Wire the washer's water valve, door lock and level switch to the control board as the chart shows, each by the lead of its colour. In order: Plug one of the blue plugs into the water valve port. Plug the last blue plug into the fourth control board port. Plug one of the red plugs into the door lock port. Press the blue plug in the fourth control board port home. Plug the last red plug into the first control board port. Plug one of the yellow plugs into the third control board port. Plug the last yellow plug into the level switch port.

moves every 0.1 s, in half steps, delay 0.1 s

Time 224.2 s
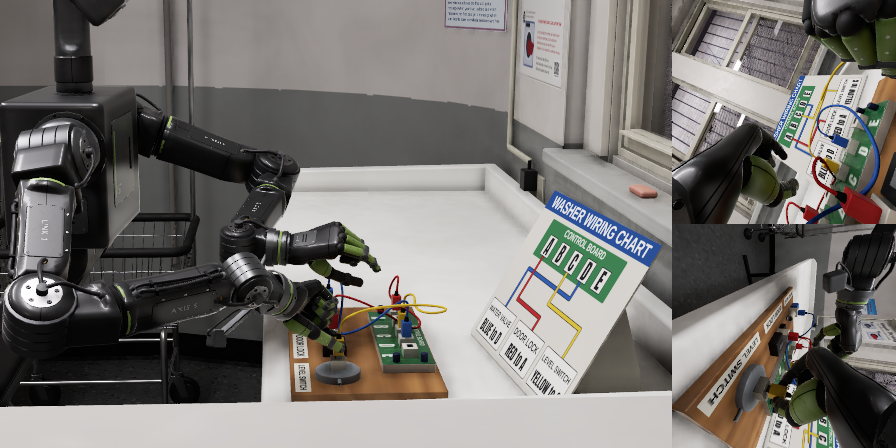C513 R499637646576564509491496600004t516533624i516559626m506545563r490543556l478542551e402606580 L511621690578556527438565544018t515476624i515430625m506457574r490460566l479461560e467592762

Rt502513496i502487495
Rt499500500i500499500
Rt500498500i500502500
Rt500496500i499504500
Rt501492500i500510499m500500502r500499502l500499501
Rt500492500m500500504r500499504l501497503
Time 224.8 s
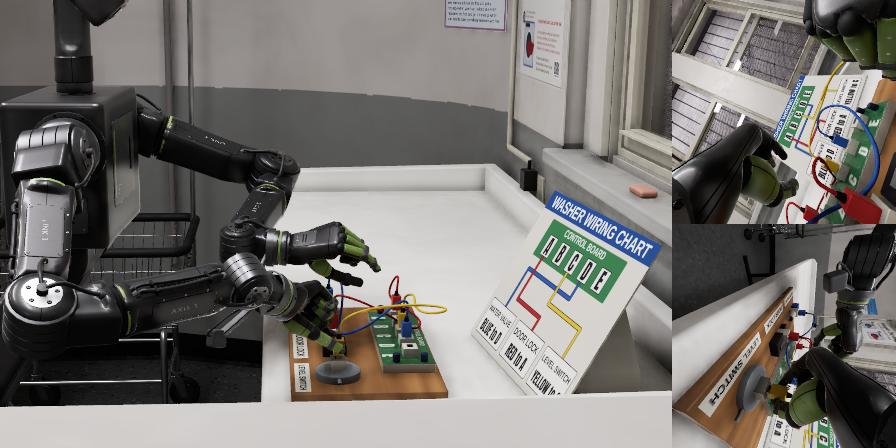C513 R499638646576565509491496600008t515530624i515562626m506545563r490543556l478542551e402606580 L511621690578556527438565544018t515476624i515430625m506457574r490460566l479461560e467592762

Rt500496500i500505500m500499504l500498504
Rm500499508r500499506l500500505
Rt500501500i500499500m500499507l501499505
Rr500499505l501499504
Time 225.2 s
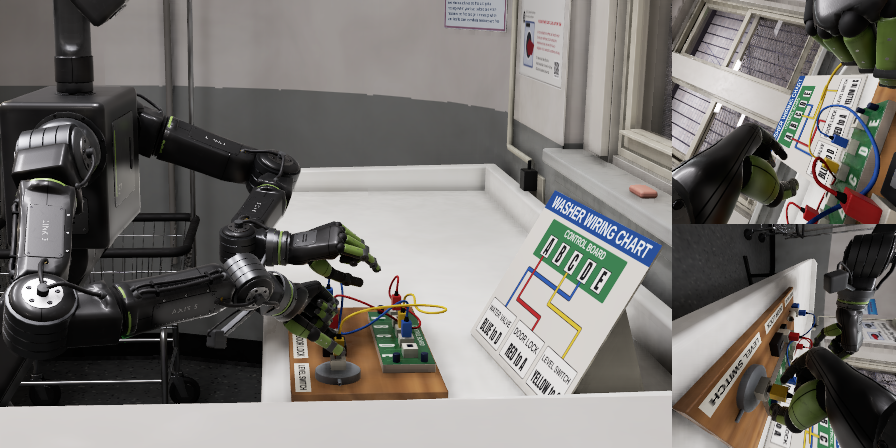C513 R499638646576565509491496600018t515523624i515570626m506544568r490541561l478540555e402606580 L511621690578556527438565544018t515476624i515430625m506457574r490460566l479461560e467592762

R498496502499500504500m500500502r500500502
R500494502499502510500r500500502l500500502
R500494502498502516500l500500501
R500494502497500522500
